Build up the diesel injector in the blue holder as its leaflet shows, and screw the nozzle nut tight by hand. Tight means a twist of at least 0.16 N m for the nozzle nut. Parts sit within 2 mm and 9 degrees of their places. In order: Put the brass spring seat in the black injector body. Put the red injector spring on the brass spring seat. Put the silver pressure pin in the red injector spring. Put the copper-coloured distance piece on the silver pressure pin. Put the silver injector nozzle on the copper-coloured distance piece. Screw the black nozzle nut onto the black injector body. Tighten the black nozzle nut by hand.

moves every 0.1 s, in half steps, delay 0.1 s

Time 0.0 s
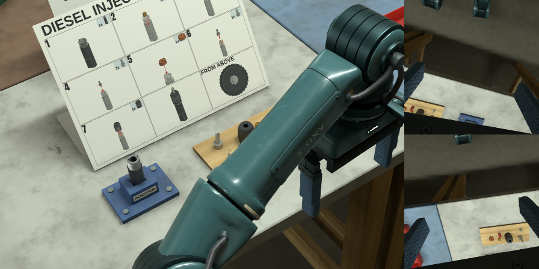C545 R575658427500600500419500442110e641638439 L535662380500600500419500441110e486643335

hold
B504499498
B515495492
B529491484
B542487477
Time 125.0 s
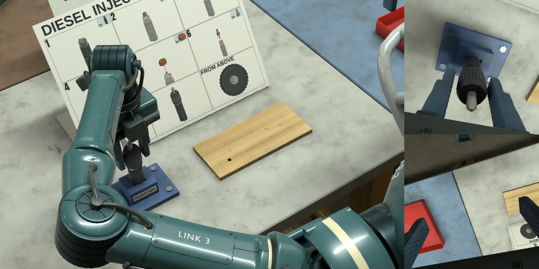C545 R578658469500600500411500454110e644638472 L457722451500600500576500565041e456669376

L500500500500400500500
L500500500500400500500e504488500
L500500500500400500500
L502498500500400500500
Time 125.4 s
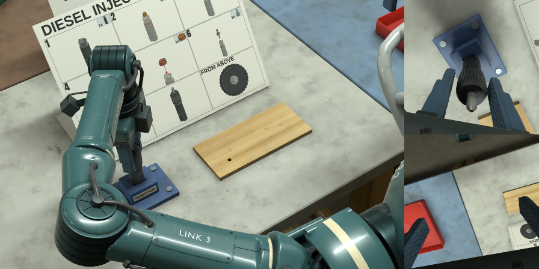C545 R578658469500600500411500454110e644638472 L457722451500600500509500600041e456668376

L502500500500402500500
L500500500500400500500e504488500
L500500500500408500500
L500500500500424500500
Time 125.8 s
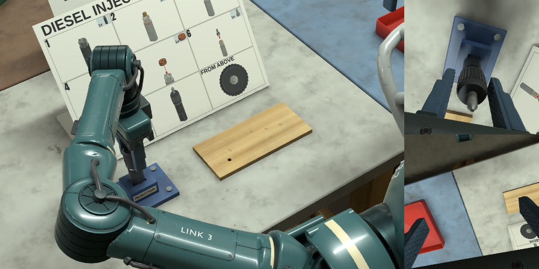C545 R578658469500600500411500454110e644638472 L457722451500600500437500578041e457666376

L500502500500440500500
L500500500500456500500
L500500500500474500500
hold
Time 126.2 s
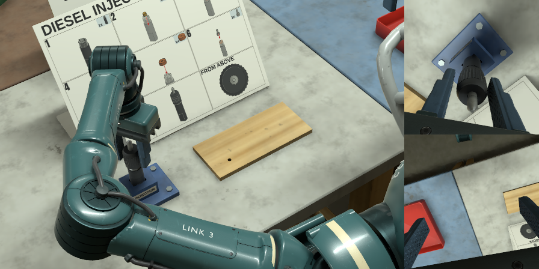C545 R578658469500600500411500454110e644638472 L457722451500600500408500540041e458665376

hold
L500500498500500500500
L500500498500500500495
hold
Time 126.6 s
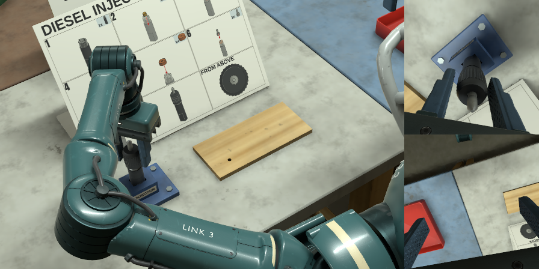C545 R578658469500600500411500454110e644638472 L457722451500600500407500536041e458665375

L500500500500500500495
hold
L500500500500500500495
hold
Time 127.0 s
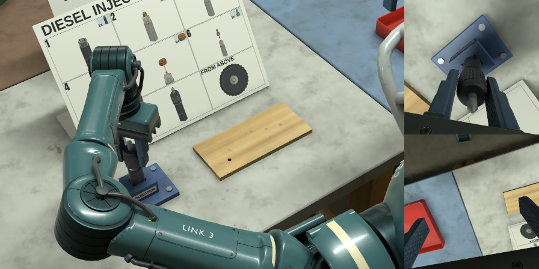C545 R578658469500600500411500454110e644638472 L457722451500600500407500536032e458665375

hold
hold
L500500500500500500495
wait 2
L500500500500510500500
L500498500500520500500
L500500500500530500500
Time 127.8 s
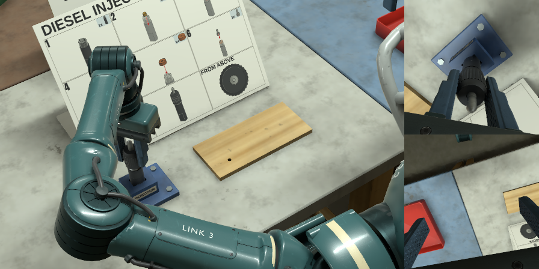C545 R578658469500600500411500454110e644638472 L457722451500600500409500541031e457665375

L500500500500540500500e502498502
L500500500500554500500
L500500500500564500500
L500500500500566500500
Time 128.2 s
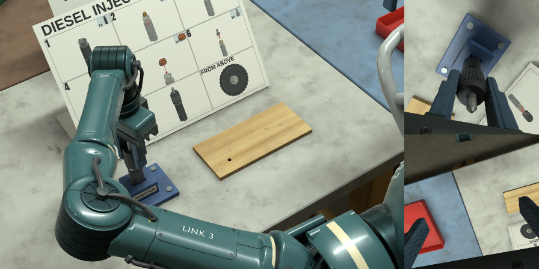C545 R578658469500600500411500454110e644638472 L457722451500600500429500570031e458665376

L500500500500566500500
L500500500500568500500
L502500500500568500500
L502500500500568500500e500500500
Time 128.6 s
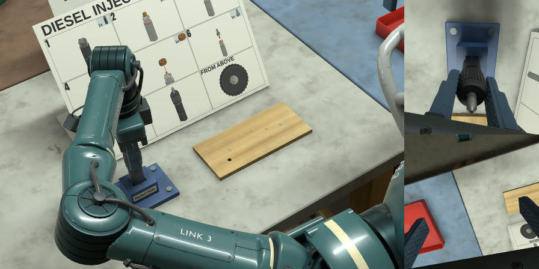C545 R578658469500600500411500454110e644638472 L457722451500600500479500598031e457668376

L500500500500568500500
L500500500500568500500
L502500500500568500500
L502500500500566500500
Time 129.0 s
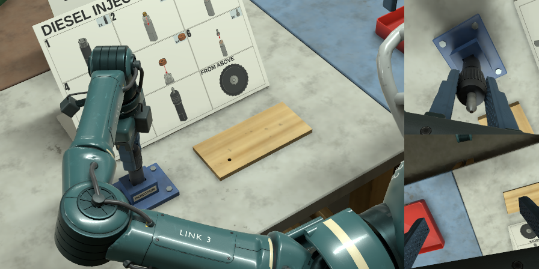C545 R578658469500600500411500454110e644638472 L457722451500600500524500597031e456668376

L500500498500568500500
L500500498500568498500
L500500498500568500500e500500500
L500500500500568500500
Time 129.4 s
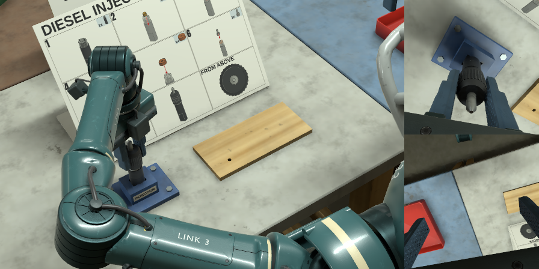C545 R578658469500600500411500454110e644638472 L457722451500600500569500572031e456670376

L500500500500568500500
L500500498500566500500
L500500498500564500500
L500500498500558500500
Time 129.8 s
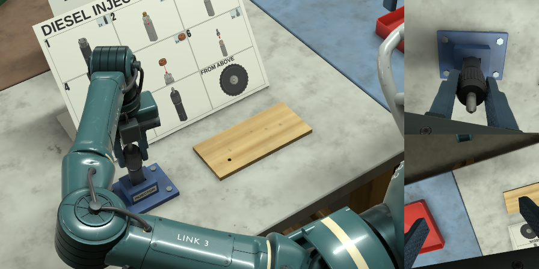C545 R578658470500600500411500454110e644638472 L457722451500600500596500528031e456671376

L500500498500548500500
L500498498498534500500
L500498500498524500500
hold
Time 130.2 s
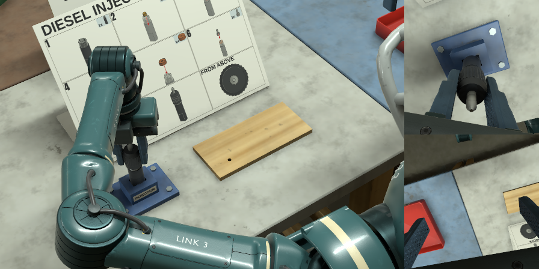C545 R578658469500600500411500454110e644638472 L457722450500600499600500497031e455672376

L500498502502504500500
hold
L500498500500500500505
Le502492500
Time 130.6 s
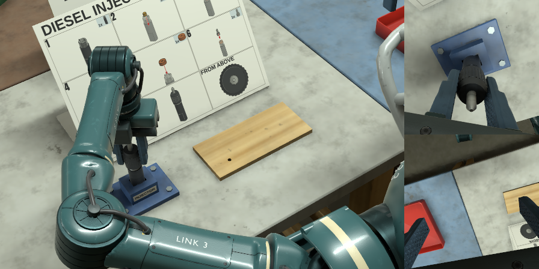C545 R578658469500600500411500454110e644638472 L457722451500600500600500493030e455672376

hold
hold
hold
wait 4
L500498500500510500500
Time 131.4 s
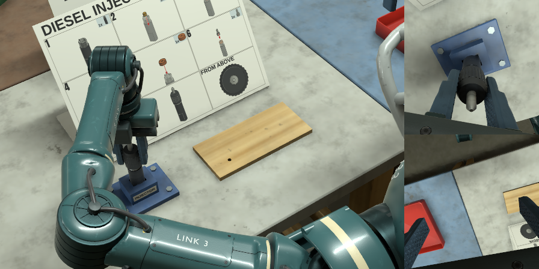C545 R578658469500600500411500454110e644638472 L457722451500600500600500493030e455671376

L500498500500520500500
L500498500500530500500
L500498500500542500500
L500498500500554500505
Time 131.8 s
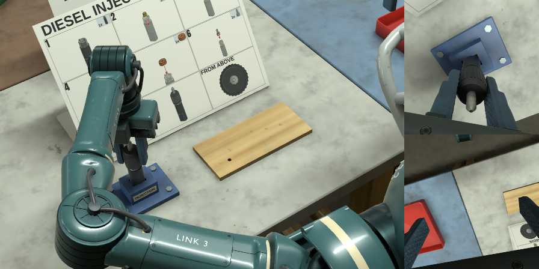C545 R578658469500600500411500454110e644638472 L457722451500600500598500479030e455672376

L500498500500564500500
L500498500500570500500
L500498500500570500500e500500498
L500500500500572500500
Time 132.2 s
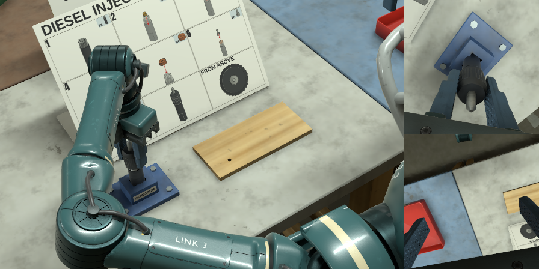C545 R578658469500600500411500454110e644638472 L457722451500600500579500438031e455673376

L500500500500574500500
L502500500500574500500
L500500500500576500500
L502500500500574500500e500500498
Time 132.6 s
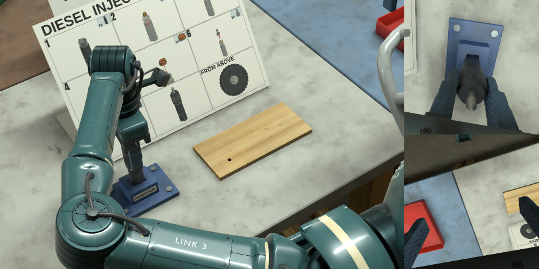C545 R578658469500600500411500454110e644638472 L457722451500600500538500407031e455674376

L500500500500572500500
L500500500500572500500
L502500498500574500500
L502500498500572500500
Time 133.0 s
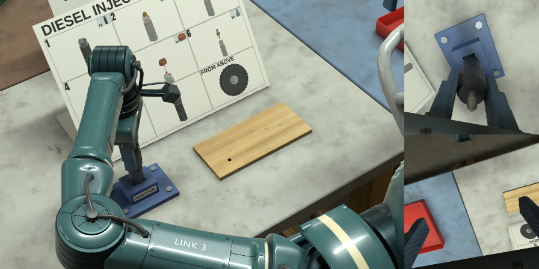C545 R578658469500600500411500454110e644638472 L457722451500600500486500401031e455674376

L502500500500572500500e500500500
L500500500500572500500
L500500500500574500500
L500502498500574500505
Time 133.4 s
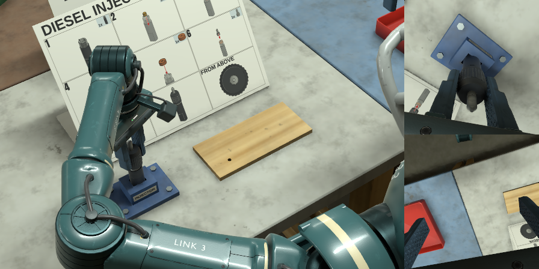C545 R578658469500600500411500454110e644638472 L457722451500600500438500422031e454675376

L500502498500572500505
L500502500500562500505
L500502500500554500500e500498500
L500502498500540500500
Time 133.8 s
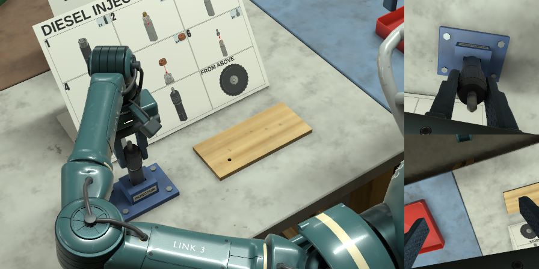C545 R578658469500600500411500454110e644638472 L457722451500600500408500460030e454676376

L500500500500528500500
L500500500500516500500
hold
hold
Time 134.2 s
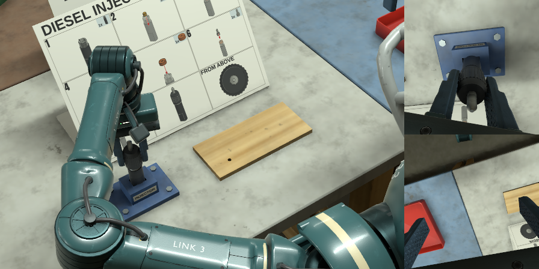C545 R578658469500600500411500454110e644638472 L457722451500600501402500481031e454676376

L500500498498500500490
L500500498498502500500
hold
L500500500500502500500
L500500500500504500500
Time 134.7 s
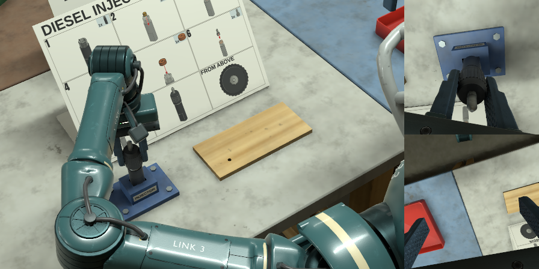C545 R578658469500600500411500454110e644638472 L457722451500600500402500482030e454676376

L500502500500506500500
L500500500500506500500
L500500500500506500500
L500500500500506500500
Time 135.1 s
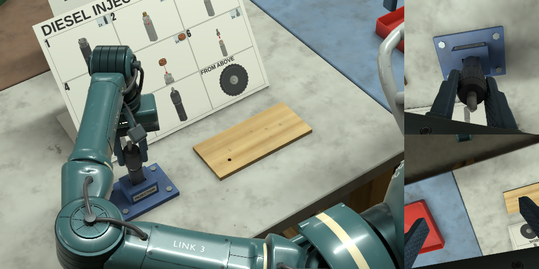C545 R578658469500600500411500454110e644638472 L457722451500600500401500485030e454676376

L500500500500506500500
hold
hold
hold
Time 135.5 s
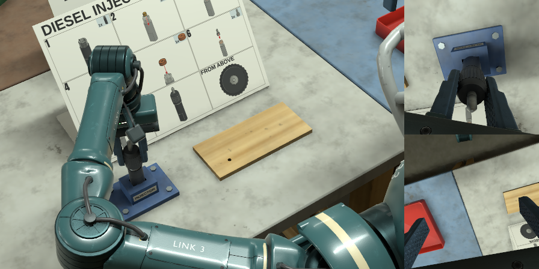C545 R578658469500600500411500454110e644638472 L457722451500600500401500487030e454676376

hold
L500502500
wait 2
L500502500500504500500
L500502500500506500500
L500502500500506500500
L498502502500508500500
L498502500500508500500
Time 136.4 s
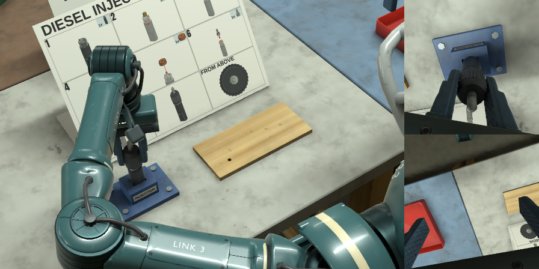C545 R578658469500600500411500454110e644638472 L457722451500600500401500489030e454676376

L498502500500508500500
L500502500500508500500
L500504500500508500500
L500504500500508500500
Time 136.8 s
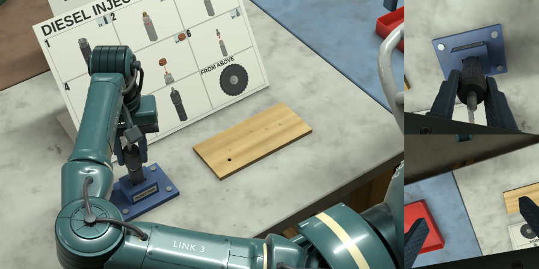C545 R578658469500600500411500454110e644638472 L457722451500600500400500492030e454676376

hold
hold
L500504500500504500516
hold
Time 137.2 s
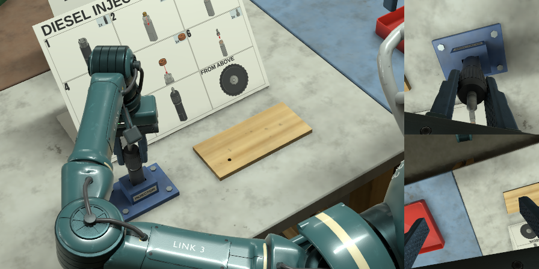C545 R578658469500600500411500454110e644638472 L457722451500600500400500493030e454676376

hold
hold
L500498500500502500500
hold
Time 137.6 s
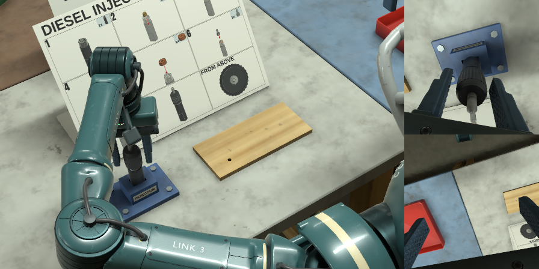C545 R578658469500600500411500454110e644638472 L457723451500600500400500495046e454677376

L500494500500498500524
L500486500500496500500
L500476500500496500500
L500468500500496500500
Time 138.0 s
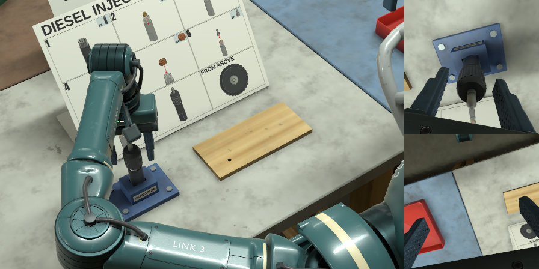C545 R578658469500600500411500454110e644638472 L457721451500600500400500493059e454676376

L502460500500496500500
L500448500500494500500
L498442500500494500500e510470506
L500444498500496500500e510470506
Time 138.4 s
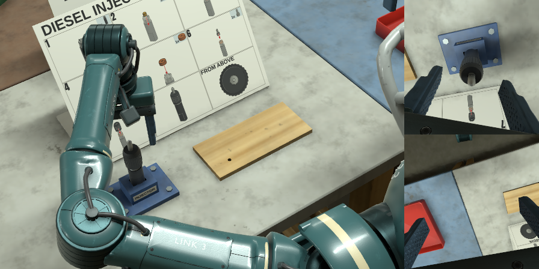C545 R578658469500600500411500454110e644638472 L457710451500600500401500489070e455673377

L502446492500494500500e506480500
L507452482500490500500
L511460468500488500500
L512468457500488500500
